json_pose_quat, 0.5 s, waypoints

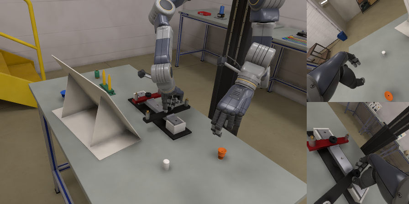R 379 75 80, 0 -1 -100, -90 -44 0, 22, tips 15 27 124, 24 64 125, 6 65 125, -10 41 64, -21 39 58. L 421 399 195, 0 0 -100, -97 -24 0, 44, tips 15 -17 124, 23 -76 126, 6 -76 125, -10 -40 66, -21 -39 59. Base. Camera 962 792 635, -50 -71 -50, -83 55 5
{"right": {"position": [0.379, 0.075, 0.080], "rotation": [0.002, 0.850, -0.527, 0.001], "gripper": 0.022, "thumb": [0.015, 0.027, 0.124], "index": [0.024, 0.064, 0.125], "middle": [0.006, 0.065, 0.125], "ring": [-0.010, 0.041, 0.064], "little": [-0.021, 0.039, 0.058]}, "left": {"position": [0.421, 0.399, 0.195], "rotation": [0.001, 0.788, -0.616, 0.001], "gripper": 0.044, "thumb": [0.015, -0.017, 0.124], "index": [0.023, -0.076, 0.126], "middle": [0.006, -0.076, 0.125], "ring": [-0.010, -0.040, 0.066], "little": [-0.021, -0.039, 0.059]}, "base": [0.000, 0.000, 0.000]}

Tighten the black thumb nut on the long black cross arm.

{"right": {"position": [0.379, 0.075, 0.081], "rotation": [0.001, 0.435, -0.901, 0.000], "gripper": 0.006, "thumb": [0.017, 0.048, 0.118], "index": [0.022, 0.054, 0.122], "middle": [0.005, 0.054, 0.121], "ring": [-0.010, 0.040, 0.059], "little": [-0.021, 0.039, 0.054]}, "left": {"position": [0.422, 0.398, 0.195], "gripper": 0.045, "thumb": [0.015, -0.018, 0.124], "index": [0.024, -0.077, 0.126], "middle": [0.006, -0.077, 0.125], "little": [-0.021, -0.039, 0.058]}}
